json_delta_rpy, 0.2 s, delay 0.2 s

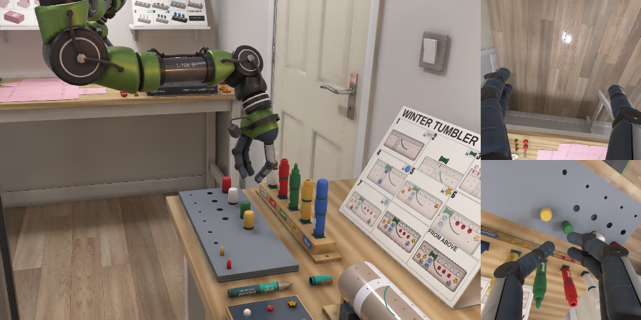R 482 -212 121, -6 11 -99, -44 89 12, 16, tips 0 -17 146, 12 16 147, -12 16 146. L 253 741 238, 0 0 -100, -100 0 0, 126, tips 0 75 145, 12 -74 147, -12 -74 147. Base. Camera 72 -1178 519, 34 88 -33, 93 -36 2

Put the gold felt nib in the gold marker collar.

{"right": {"position": {"x": -19.4, "y": -22.0, "z": -11.0}, "rotation": {"roll": -0.1, "pitch": -0.6, "yaw": 0.9}}}
